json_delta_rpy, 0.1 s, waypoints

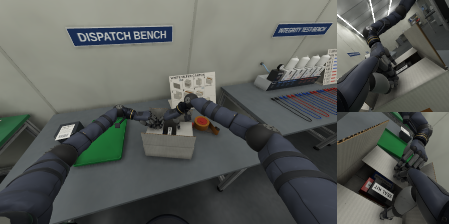R 585 56 890, 0 0 -100, -4 100 0, 96, tips 15 -8 123, 21 105 124, 4 107 125, -12 106 121, -28 104 102. L 572 148 895, 1 -57 -82, -3 82 -57, 0, tips 15 -42 123, 22 -51 126, 4 -50 125, -12 -51 122, -28 -53 109. Base. Head 7 41. Camera 133 10 1411, 75 9 -66, 12 -99 0

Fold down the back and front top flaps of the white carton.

{"right": {"position": {"x": 0.2, "y": -0.7, "z": -3.1}, "rotation": {"roll": -0.2, "pitch": 0.1, "yaw": -0.6}, "thumb": {"thumb_x": 0.1, "thumb_y": 0.8, "thumb_z": -0.4}, "index": {"index_x": -0.1, "index_y": 0.2, "index_z": 0.1}, "middle": {"middle_x": -0.1, "middle_y": -0.1, "middle_z": 0.1}, "ring": {"ring_x": 0.0, "ring_y": 0.2, "ring_z": 0.0}, "little": {"little_x": 0.1, "little_y": 0.2, "little_z": -0.1}}, "left": {"position": {"x": -8.6, "y": 22.5, "z": 29.9}, "rotation": {"roll": 0.0, "pitch": 0.0, "yaw": 0.5}, "grip": 0.01, "thumb": {"thumb_x": 0.5, "thumb_y": -2.2, "thumb_z": -0.7}, "index": {"index_x": -1.0, "index_y": 2.2, "index_z": -0.7}, "middle": {"middle_x": 0.1, "middle_y": -0.2, "middle_z": -0.4}, "little": {"little_x": 0.0, "little_y": -0.3, "little_z": 0.0}}, "head": {"pan": 0.5, "tilt": 0.0}}
